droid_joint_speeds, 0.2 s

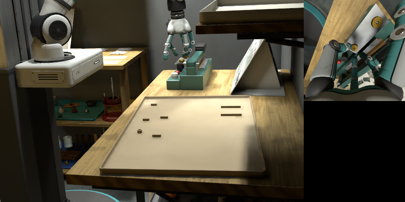R joints -50 31 94 -3 52 69, 440 438 108, 6 1 -100, 95 -29 5, 30, tips 0 -24 147, 111 -36 130, 13 18 146, -13 18 147, -89 -29 145. Torso joints 563. Base. Camera 762 -1355 438, -24 93 -29, 97 23 -6

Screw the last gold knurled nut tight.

[0.00, -0.04, -0.02, 0.00, 0.06, 0.00, 0.81, 0.000, 0.000, 0.000, 0.000, 0.000, 0.000, 0.000, 0.000, 0.000, 0.000, 0.000, 0.000, 0.000, 0.000, 0.000, 0.000, 0.000, 0.000, 0.00]
